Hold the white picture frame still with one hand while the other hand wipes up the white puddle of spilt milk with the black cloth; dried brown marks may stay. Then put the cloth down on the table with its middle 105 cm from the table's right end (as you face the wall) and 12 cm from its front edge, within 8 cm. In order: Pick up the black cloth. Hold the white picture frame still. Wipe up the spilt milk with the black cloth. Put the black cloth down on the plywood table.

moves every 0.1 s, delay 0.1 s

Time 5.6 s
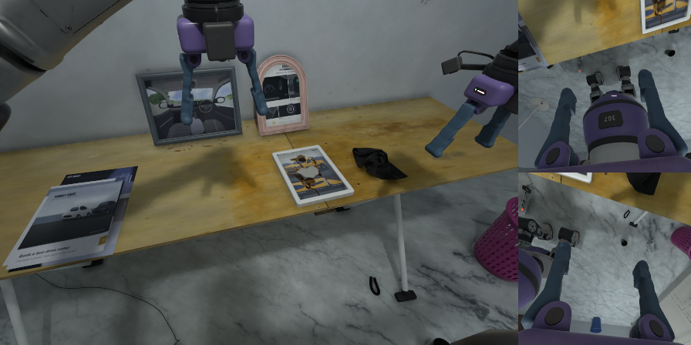C544 R596566340499600500597501525100e642517275 L490546336500600500597500524100e426525301

hold
R501500501
R504501503501501501500
R509502508502502502500
R514504513502504503500
R519508517502505504500e505523501
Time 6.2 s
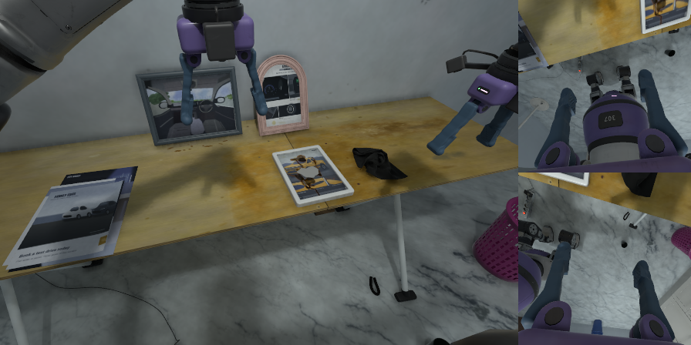C544 R599566342497600502597503523100e643520274 L490546336500600500597500524100e426525301

R522512520503505504500e505532503
R524516523503505504500e503535507
R523521526502505504500e500537510
R519526528501504504500e497538516 Le501500500
R514530530500503503500
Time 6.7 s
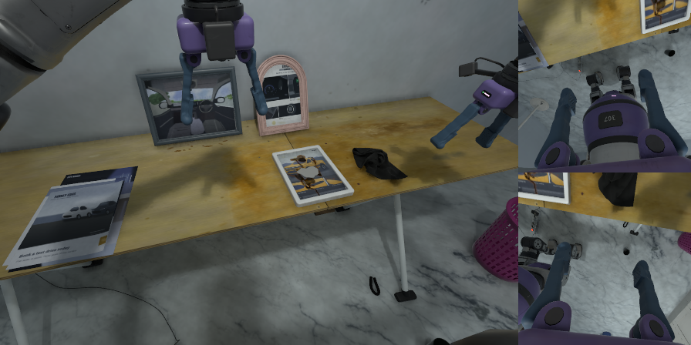C543 R611575355488599506599511513100e645536277 L490546336500600500597500524100e426525301

R506530534500501502500e487537528
R498532533499499501500e483530531
R491527533499497499500e479524533
R486524533498496497500e475519536
R482518532498495495500e474512536
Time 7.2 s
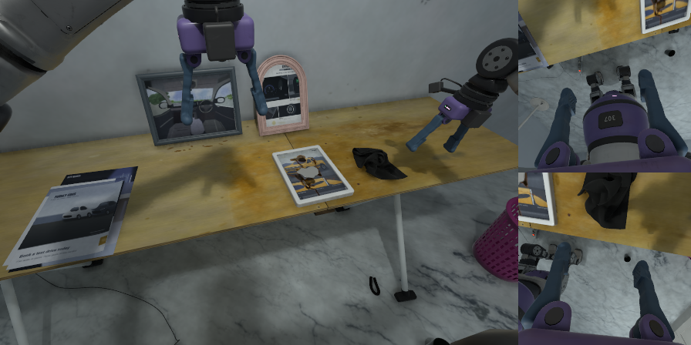C543 R611591373485599503598514514100e637555293 L490547336500600500597500524100e426526301

R480512530499494494500
R481505527500494494500e475502529
R483501522500495494500
R486499518500496494500
R489498513500497495500e487496514
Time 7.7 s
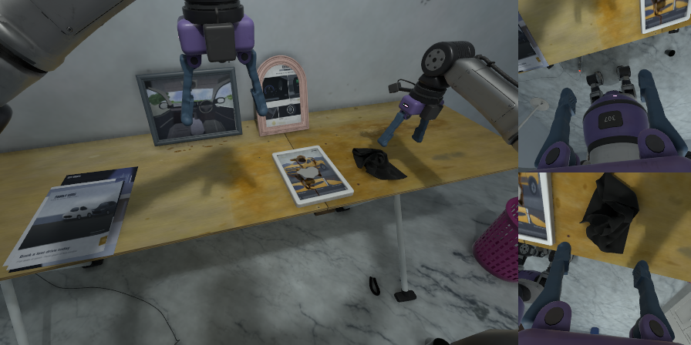C543 R601595387495600499597505524100e622559310 L490547336500600500597500524100e426526301

R494498508
R498499503501499499500
R499500501
R500500500500500500500
hold
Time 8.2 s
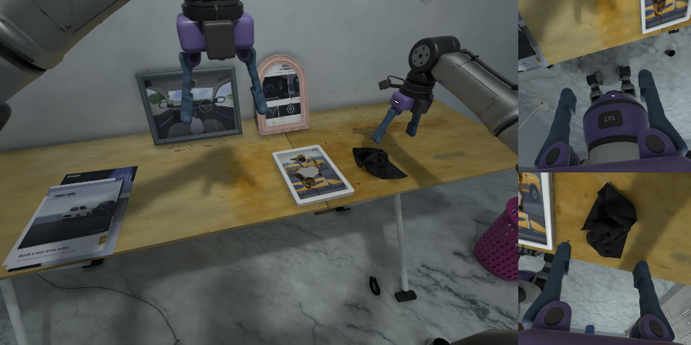C544 R599594390499600500596501527100e618557314 L490546336500600500597500524100e426525301

L500500500500500500493
R499506502 L504507503501499498500e497500500
R499516506 L509516508503498495479e493501499
R500527509 L514526513504496491500e489502498
R501535512 L519534518505494487485e488511499
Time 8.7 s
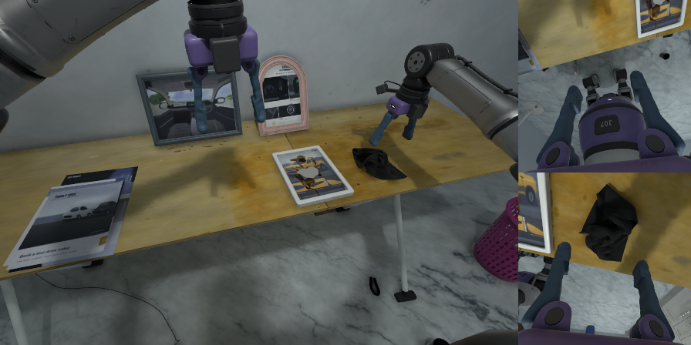C543 R599599392499600500596501527100e617558315 L493551338505600503596494527079e425526301

R500536513 L523539520506494486500
R500534511 L525541521507493485484
R500530507 L526542521508493484500
R500526504 L525542522508493484484
R500521502 L525542522507493484500
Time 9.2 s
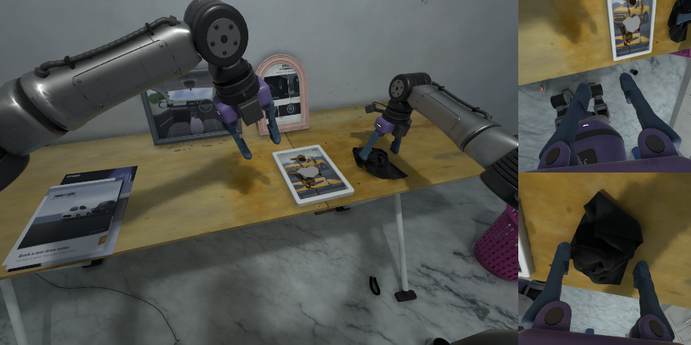C544 R599617397499600499596502526100e611563318 L506572349530594517587466536044e421538301

R500518501501500500478 L525542522507493484484e501536497
R500511501 L525542522508493485500
R500504500500500500490 L524541522508493485488
R500501500500500500490 L523539521507494485500
R501502500500500500490 L521536519507494486495
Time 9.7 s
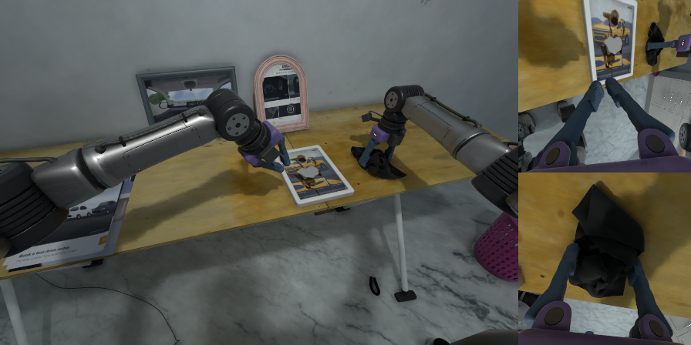C543 R599623398498600500596502527078e609566318 L519595362552579533568439540005e423559300

R501502499500500500490 L517529515506495489500
R500501499500500499460 L512521511504496492500
R501502499500500499490 L506512507503497495500e504509497
R501503500500500500490
R502503500499500499490
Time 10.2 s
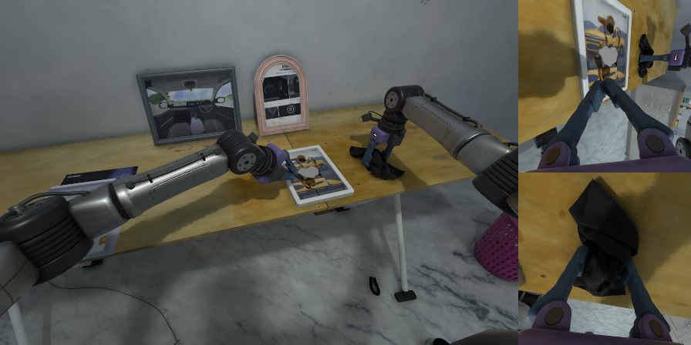C543 R598623398498600500596502527050e610567318 L526607368560567543555426539000e428572296

R501503500499500499490
R501503500500500499490
R501503500500500499490 L501501500
R501503499500500499490
R501503500500500499490
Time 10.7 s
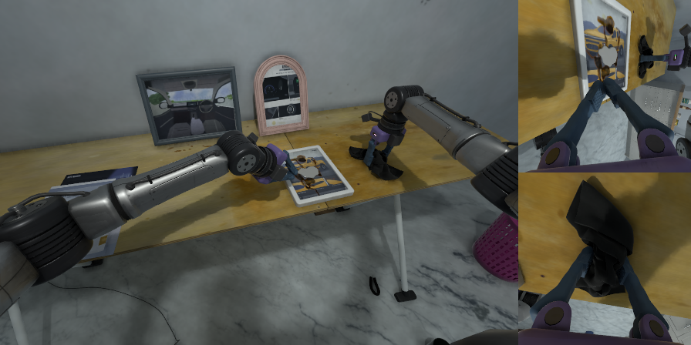C543 R599624398498600500596502527032e609566318 L526607368560567543555426538000e428572296

R502502500500500500490
R501502500500500500490
R501502500500500499490
R500501499500500499492
R500501500500500500494
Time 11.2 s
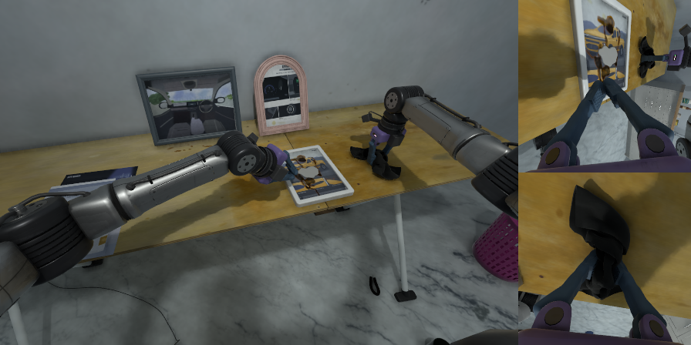C543 R599624398499600500596501527010e609566318 L526607368560567543555426539000e428572296

R501501500500500500495
R500501500
hold
hold
hold
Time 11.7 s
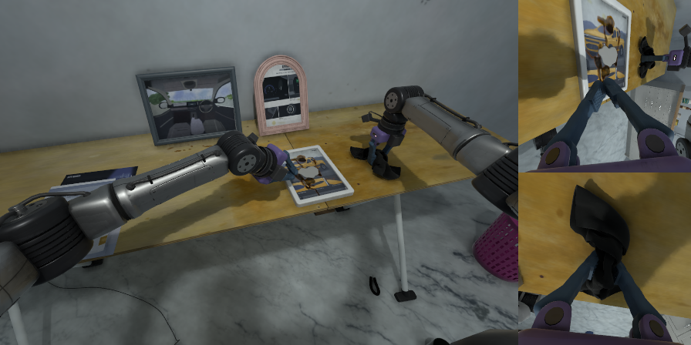C543 R599624398499600500596501527008e609567318 L526607368560567543555426538000e428572296

R501490500 L503509504
R500476500 L507517507
R498462500 L507518505
R493454499 L504515503
R478460495 L501514501
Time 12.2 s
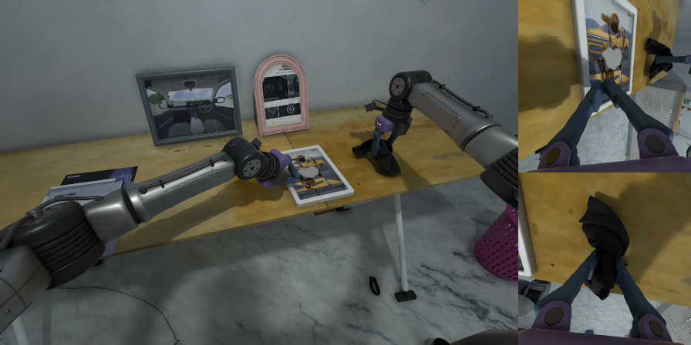C544 R598612397499600500596501527008e611563318 L528613370560567543555426539000e431574296

R463472491 L500512501
R453485489e493499505 L499512500
R448494488 L499511499
R446498487 L499506500
R447500487
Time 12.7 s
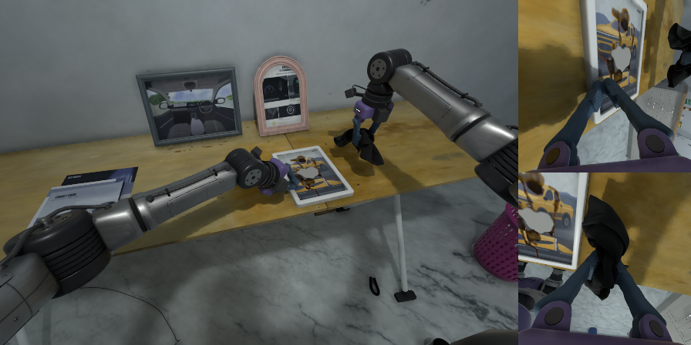C543 R575601392499600500596501527008e609562320 L528619370561567543555425538000e433577294

R450500489
R454499490
R465499493
R477500495
R489500498
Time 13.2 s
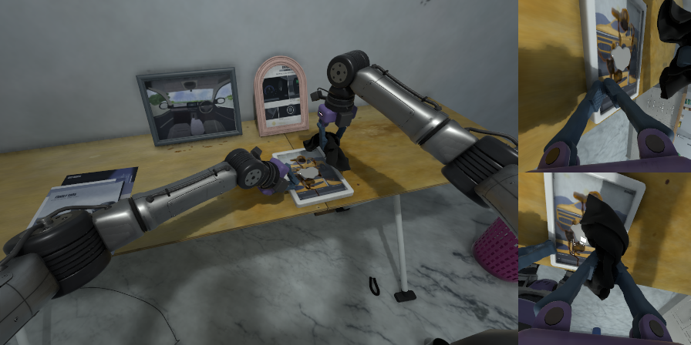C543 R552601386499600500596501527008e599566324 L528619370561567543555425538000e433577294

hold
R500501501
hold
hold
hold
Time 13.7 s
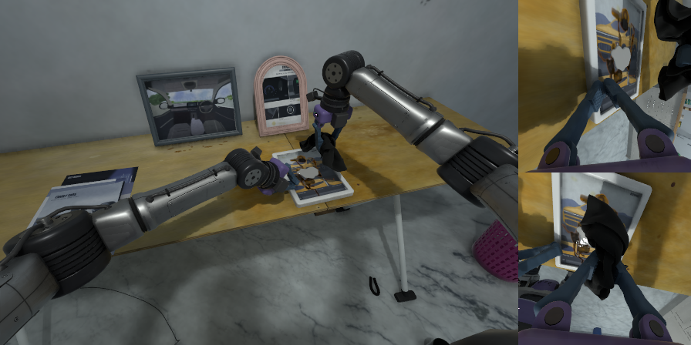C543 R550601386499600500596501527008e597566325 L528619370561567543555425538000e433577294

hold
hold
hold
hold
R502509501 L499506500
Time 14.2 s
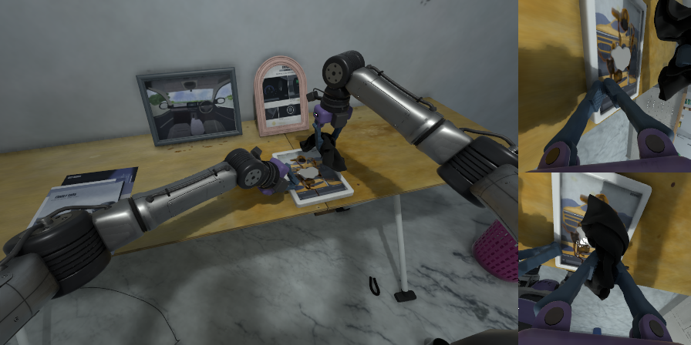C543 R550601386499600500596501527008e597566325 L528619370561567543555425538000e433577294

R503519502 L499507500
R504528502e504507496
R504532501
R504530501
R502525501
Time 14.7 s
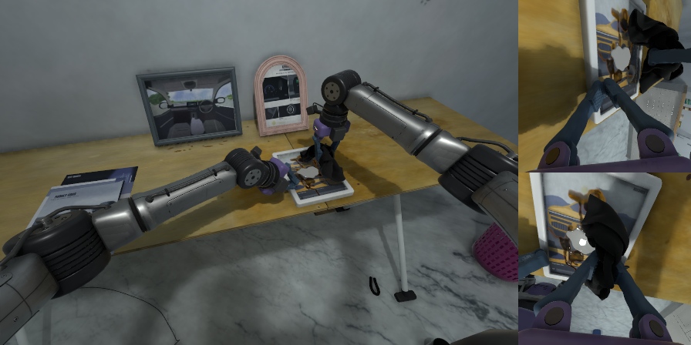C543 R552613387499600500596501527008e599569323 L528619370561566544555425538000e433577294

R501521501
R499518502
R491510511
R482504518
R473501514
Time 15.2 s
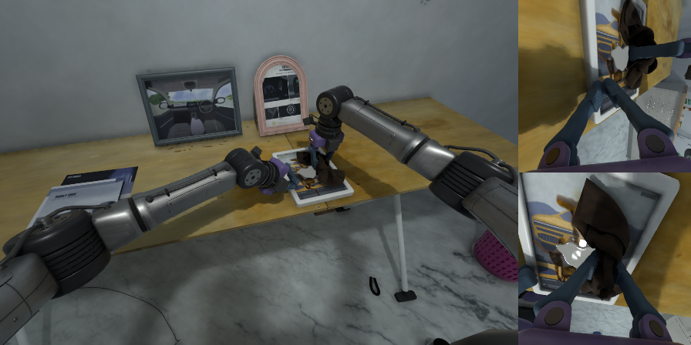C543 R549621390499600500596501527008e596573323 L528619370561566544555425538000e433577295

R468501504
R469501492
R474501482
R485502475
R497501472
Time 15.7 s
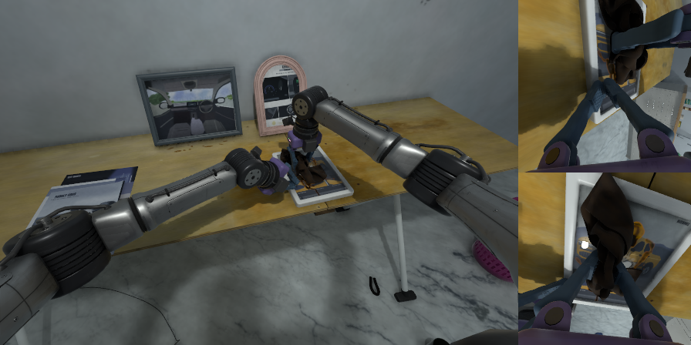C543 R534621387499600501596501527008e586574326 L528619370561566544554425538000e433577294

R512502474
R524502479e531501488
R532502491
R535502504
R530502518
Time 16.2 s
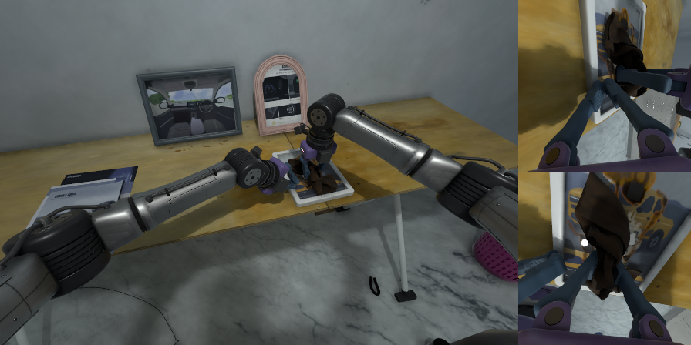C543 R544621377499600500596501527008e599576320 L528619370561566544555425538000e433577295

R521502527
R506502531
R492502530
R477502522
R468502510
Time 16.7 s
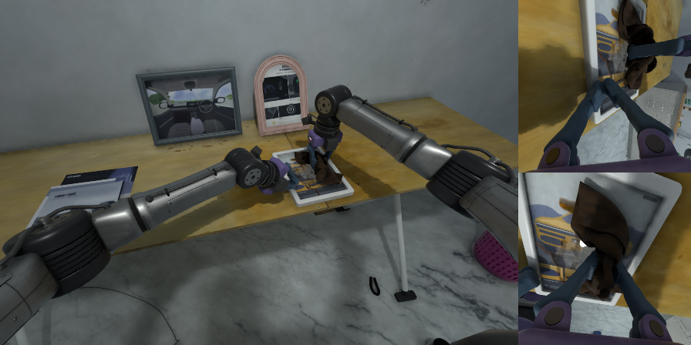C543 R549621390499600499596502526008e595572323 L528619370561566544555425538000e433577295

R467502496
R472502484
R483502476 L500507500
R496503473
R511503477
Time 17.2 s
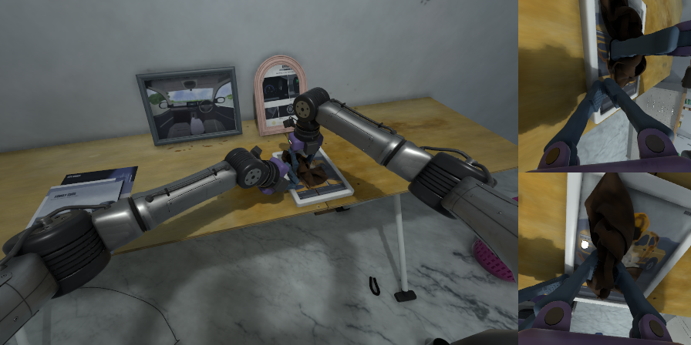C543 R535621384499600501596501527008e588574325 L528619370561566544555425538000e433577295

R523502484
R528502496e522496492
R527502507
R520502517 L499507500
R510502523
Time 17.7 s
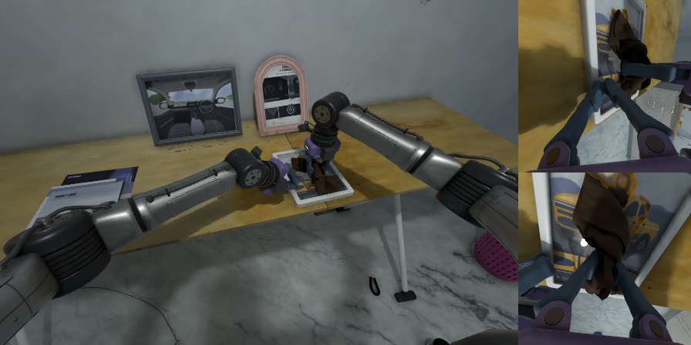C543 R547621381499600500596501527008e599575320 L528619370561566544555425538000e433577295

R497502522
R487501517
R480501508
R477501498
R482502489
